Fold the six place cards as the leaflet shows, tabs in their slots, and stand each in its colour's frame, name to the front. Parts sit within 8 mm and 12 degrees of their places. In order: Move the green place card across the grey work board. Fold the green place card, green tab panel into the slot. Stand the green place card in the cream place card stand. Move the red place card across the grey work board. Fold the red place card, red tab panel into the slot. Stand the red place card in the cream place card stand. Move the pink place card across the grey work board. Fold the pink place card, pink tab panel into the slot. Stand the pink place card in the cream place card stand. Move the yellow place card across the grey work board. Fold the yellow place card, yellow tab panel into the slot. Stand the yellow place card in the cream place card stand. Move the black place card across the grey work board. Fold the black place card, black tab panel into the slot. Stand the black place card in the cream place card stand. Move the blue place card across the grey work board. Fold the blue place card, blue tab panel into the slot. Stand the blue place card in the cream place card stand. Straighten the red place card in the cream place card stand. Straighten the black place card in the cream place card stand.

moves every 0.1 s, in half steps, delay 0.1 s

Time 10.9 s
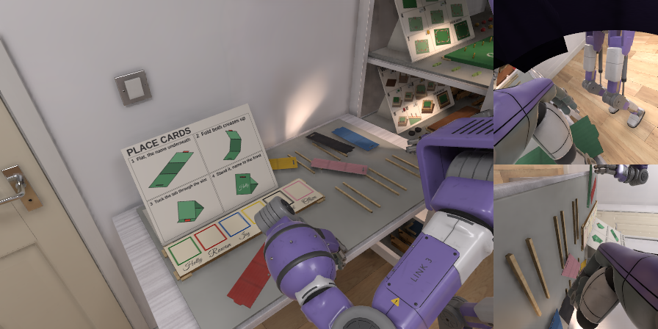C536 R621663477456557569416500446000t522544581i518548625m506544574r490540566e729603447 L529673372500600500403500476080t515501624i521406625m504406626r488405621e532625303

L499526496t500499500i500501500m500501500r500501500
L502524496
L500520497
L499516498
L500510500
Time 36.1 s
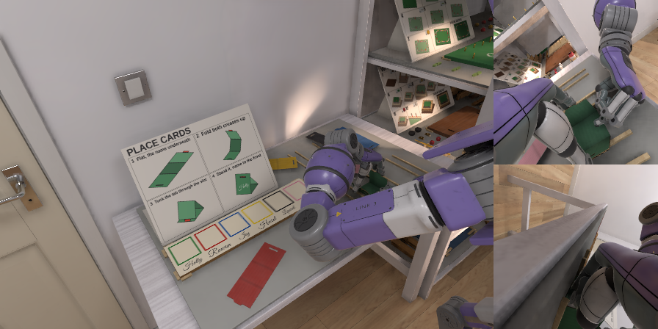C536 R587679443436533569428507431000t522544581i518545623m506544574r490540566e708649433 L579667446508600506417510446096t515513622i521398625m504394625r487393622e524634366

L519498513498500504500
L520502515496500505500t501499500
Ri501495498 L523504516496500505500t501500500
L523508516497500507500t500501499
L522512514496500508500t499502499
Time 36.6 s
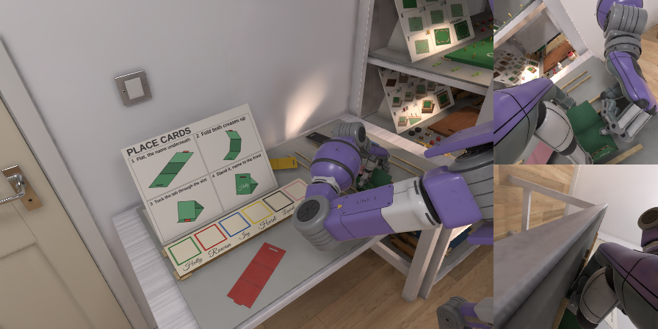C536 R587679443436533570428507431000t522544581i518542622m506544574r490540566e708649433 L584666449505600503416506446096t515514622i521398625m504394625r487393622e527634373

Ri501497498 L518508512496500505500
L510506508498500504500
Ri500497499 L506504505
hold
hold
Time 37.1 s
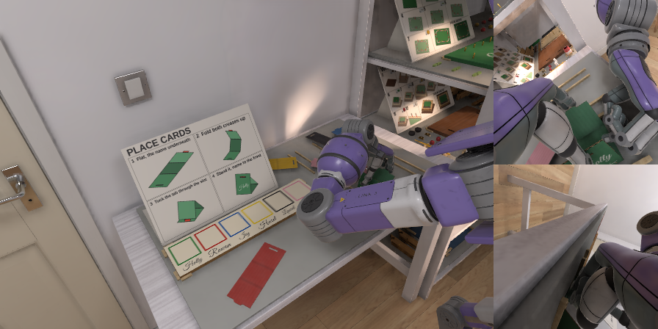C536 R587679443436533570428507431000t522544581i519542622m506544574r490540566e708649433 L588668452500600500416500446096t515516620i521398625m504394625r487393622e530634379

Ri500498499
Ri500501500
Lt500497502i500497499m500501500r500501500
Ri499502500 L500500500498500501500t501496503
Ri499503501 L500500500497500502500t501492503i501500500m500503500r500502500
Ri499504501 L497500500496500505500t500495502i500499500m500501501r500505500
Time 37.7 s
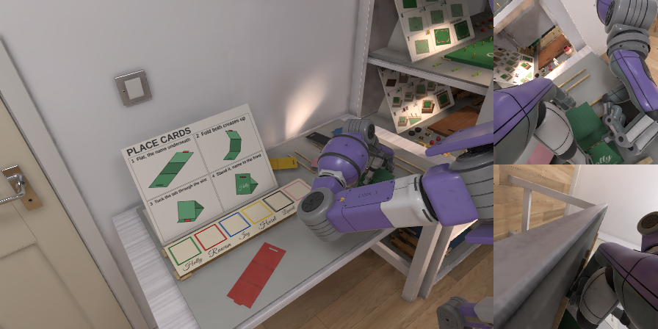C536 R588679443436533570428507431000t521543581i518543623m506544574r490540566e708648433 L588668452499600500416499446096t515513623i521398625m504395625r487394622e530634379

Ri499504501 L493498497496500508500t500491503i500503501m500503501r500507500
Ri499504501 L492498496t500488503i500505501m500505500r500507500
Ri499505501 L492498496t500492502i500504501m500504500
Ri499506502 L491500494500500497500t500493502i500503501m500503500
Ri498506502 L490500492502500496500t500495500i500502500
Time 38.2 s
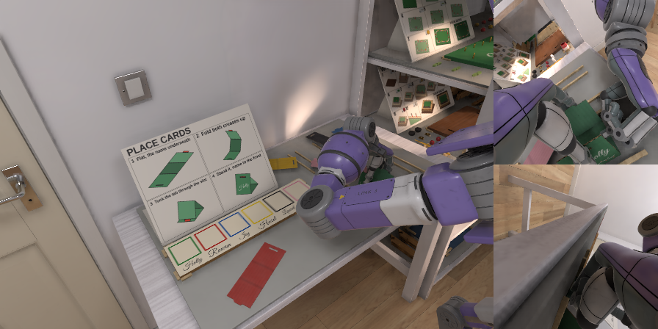C536 R588679443436533570428507431000t521543581i518544623m506544574r490540566e708648433 L587667451496600498416495446083t515500626i521403627m504400626r487403622e530633380

Ri498506502 L490502492502500496500t500495500
Ri499504501 L489504495502500496500i500503500m500501500r500501500
Ri499505501 L491508497t500497500i500502500m500502500r500502500
L489508495500500500500i500503500m500503500r500503500
L491508494498500504500t500498500
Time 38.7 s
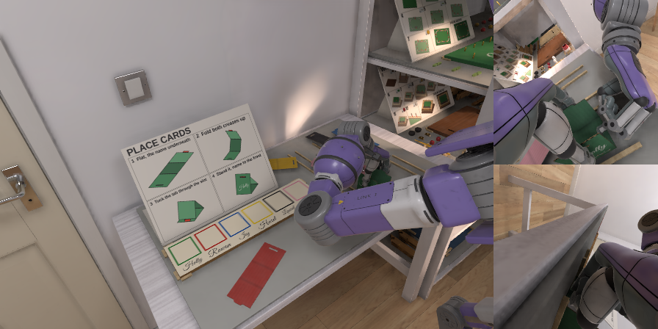C536 R588679444436533570428507431000t521544581i518545623m506544574r490540566e708648433 L584668449499600499416499446074t515494626i521407627m504402626r488404622e528633376

L494506495496500505500t500498500i500502500m500502500r500502500
L496506498496500505500m500502500
Ri498506502 L497504500i500501500r500502500
Lt500498500i500502500
Ri498507502 Lm500501500
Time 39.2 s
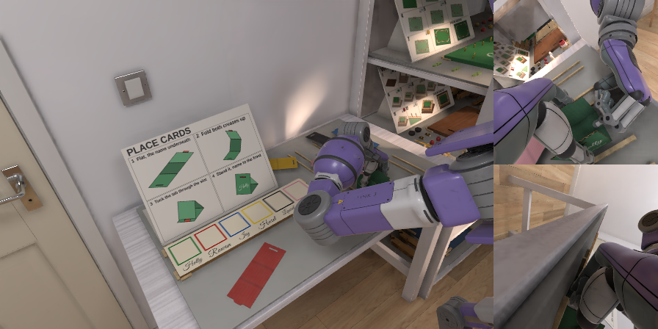C536 R588679443436533570428507431000t521544581i518545624m506544574r490540566e708648433 L583670448496600497416495446070t515492626i521409627m504406626r488407622e528633376

Ri498508502
Ri498508502 Lm500501500r500501500
Lt500499499
Ri498508502
Ri498509502 Lt500499499i500502499m500502499r500501500
Lt500497499i500504499m500503499r500503500
Lt500496499i500505499m500504499r500505500
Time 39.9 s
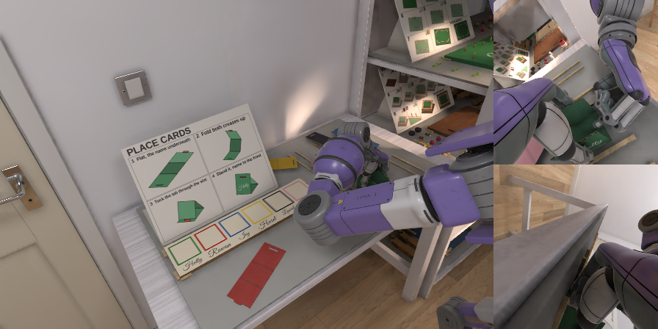C536 R588679444436533570428507431000t522544581i517546624m506544574r490540566e708648433 L583670448496600497416495446066t515490626i521410627m504407626r488409622e528633376

Ri498510503 Lt500494499i500506500m500506500r500506500
Lt500493499i500507499m500507500r500507500
Lt500492499i500507499m500507500r500507500
Lt500492499i500507499m500507500r500507500
Ri498505501 Lt500492499i500507500m500507500r500507500
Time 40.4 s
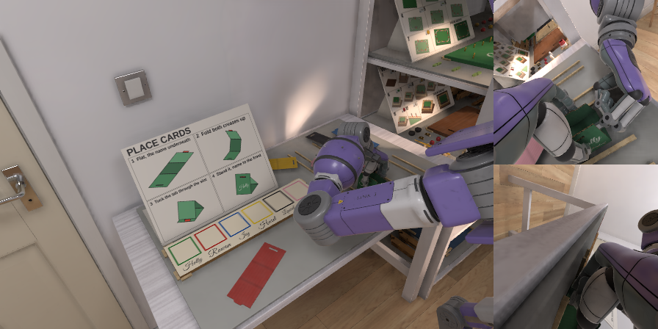C536 R588679444436533570428507431000t522544581i517551625m506544574r490540566e708648433 L583670448496600497416495446049t515482624i521419625m504416625r488418622e528633376

Lt500493499i500507500m500506500r500506500
Ri499504501 Lt500494499i500507500m500505500r500506500
Ri499503501 Lt500494499i500506499m500505499r500505500
Lt500494499i500505499m500505499r500505500
Ri499502501 Li500505500m500504500r500504500
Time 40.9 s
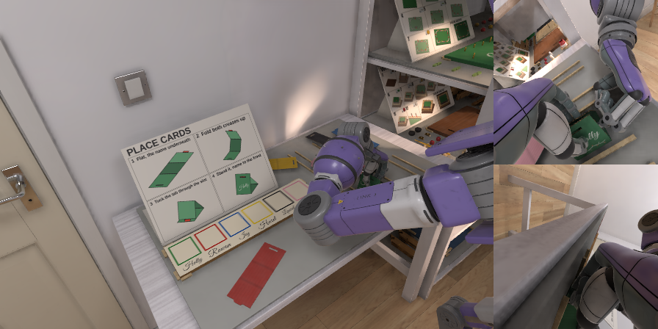C536 R588679444436533570428507431000t522544581i517551625m506544574r490540566e708648433 L583670448496600497416495446031t515473623i521428625m504425625r488428622e528633376

Ri499503501 Lt500496500i500504500m500503501r500503500
Ri499502500 Li500504500m500503501r500503500
Ri499501500 Lt500499500i500502500r500503500
Ri499502500 Lm500502500r500504500
Ri499500500 Lt500501501
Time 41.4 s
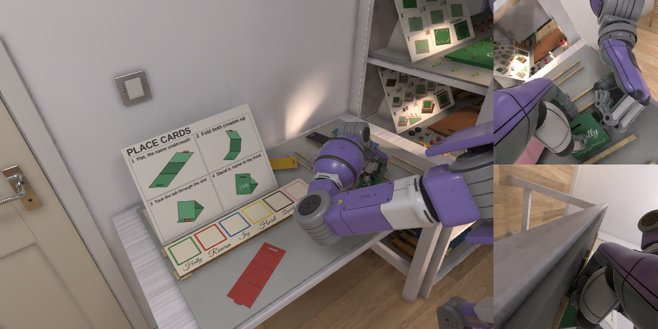C536 R588679443436533570428507431000t522544581i517551625m506544574r490540566e708648433 L583670448496600497416495446022t515469623i521433625m504431625r488433622e528633376

Lt500502501r500502500
Ri500499500 Lt500502501
Lm500501500r500502500
Ri500499499
Ri500498499 Lt500501500
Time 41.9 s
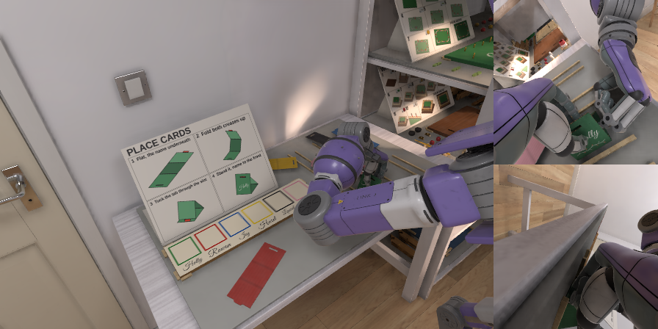C536 R588679443436533570428507431000t522544581i517550625m506544574r490540566e708648433 L583670448496600497416495446024t515471624i521433625m504432625r488436622e528633376

Ri499502500
Ri500498500
Ri500498499
hold
Ri500499499
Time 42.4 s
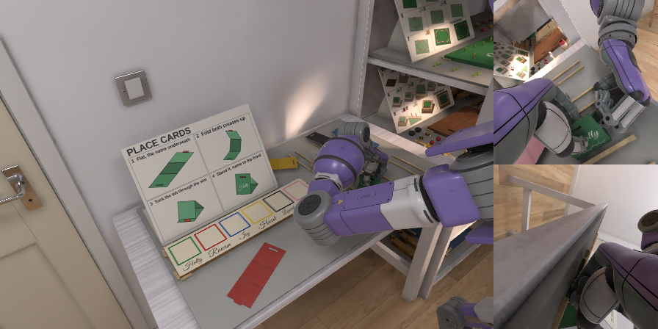C536 R588679443436533570428507431000t522544581i517550625m506544574r490540566e708648433 L583670448496600497416495446024t515473624i521434625m504433625r488437622e528633376

Ri499502500
Ri501495498
Ri501493498
Ri501492497
Ri501492497 Lt500501500i500499500r500500499
Ri501494498 L501500502i500498500m500499500r500497500
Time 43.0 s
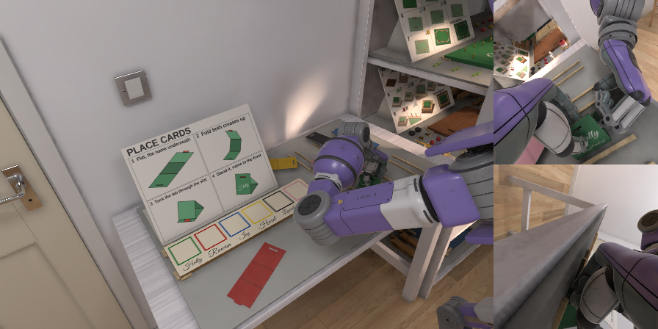C536 R587679443436533569428507431000t522544581i517547624m506544574r490540566e708649433 L583670448496600497416495446025t515473624i521434625m504433625r488437622e528633376

Ri501495498 L502502503t500502500m500498500r500494500
Ri501493497 L504502502t500502500i500498500r500494500
Ri502491496
L503502500
L502502503
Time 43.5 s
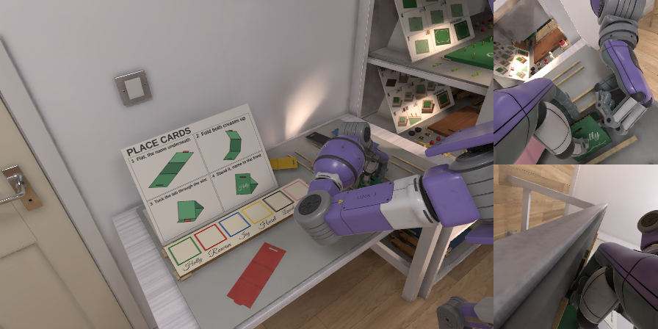C536 R587678443436533569428507431000t522544581i519542622m506544574r490540566e708649433 L583670449496600497416495446030t515476624i521431625m504431625r488431621e528633376

Ri500494497 L502502503
Ri499497498
Ri500496498
Ri500499499 Lt500500501
Ri500498499
